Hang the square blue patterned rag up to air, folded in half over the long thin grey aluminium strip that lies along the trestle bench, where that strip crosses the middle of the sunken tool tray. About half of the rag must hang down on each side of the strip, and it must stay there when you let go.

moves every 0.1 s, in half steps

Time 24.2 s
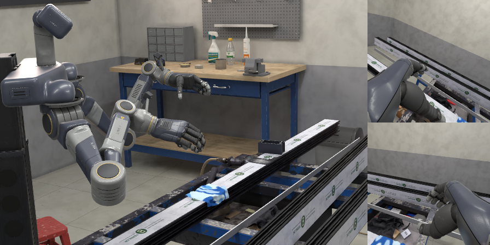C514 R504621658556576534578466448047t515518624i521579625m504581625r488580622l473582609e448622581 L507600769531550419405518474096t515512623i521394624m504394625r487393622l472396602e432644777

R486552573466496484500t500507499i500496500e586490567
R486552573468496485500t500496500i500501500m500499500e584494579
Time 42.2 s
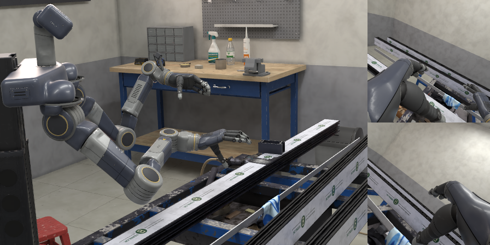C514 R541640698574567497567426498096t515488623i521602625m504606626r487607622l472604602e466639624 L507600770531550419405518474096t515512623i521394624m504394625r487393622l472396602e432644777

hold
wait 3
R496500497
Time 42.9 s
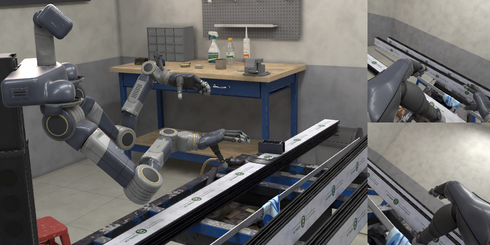C514 R541640698574567498567426498096t515488623i521602625m504606626r487607622l472604602e466639624 L507600770531550419405518474096t515512623i521394624m504394625r487393622l472396602e432644777

hold
hold
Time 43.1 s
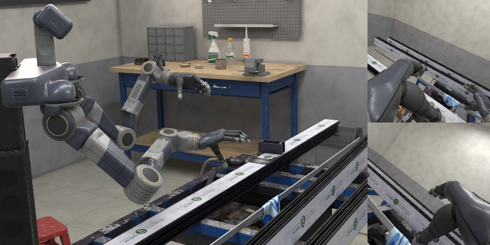C514 R541640698574567498567426498096t515488623i521602625m504606626r487607622l472604602e466639624 L507600770531550419405518474096t515512623i521394624m504394625r487393622l472396602e432644777

hold
hold
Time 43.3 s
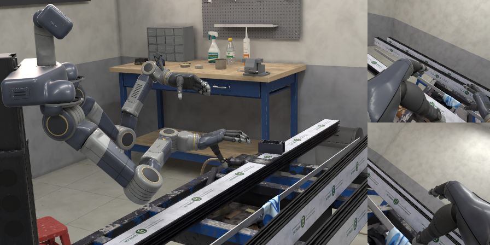C514 R541641698574567498567426497096t515488623i521602625m504606626r487607622l472604602e466639624 L507600770531550419405518474096t515512623i521394624m504394625r487393622l472396602e432644777

hold
hold
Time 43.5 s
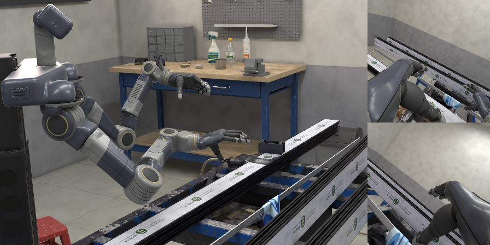C514 R541641698574567498567426497096t515488623i521602625m504606626r487607622l472604602e466639624 L507600770531550419405518474096t515512623i521394624m504394625r487393622l472396602e432644777

done
